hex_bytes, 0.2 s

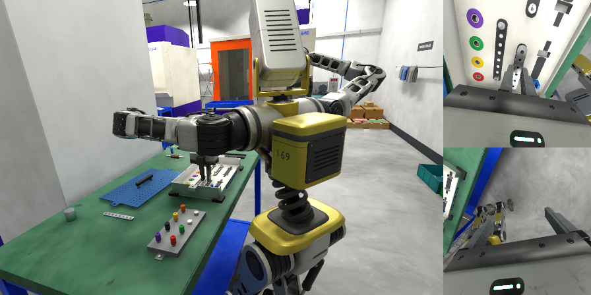R 353 156 1071, 0 100 0, 87 0 50, 110. L -89 428 880, 0 100 0, 94 0 -33, 16. Base. Camera 478, -2 32 95, 100 5 0

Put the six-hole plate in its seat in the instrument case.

800800800800800800000800803841800800800FF2800800800
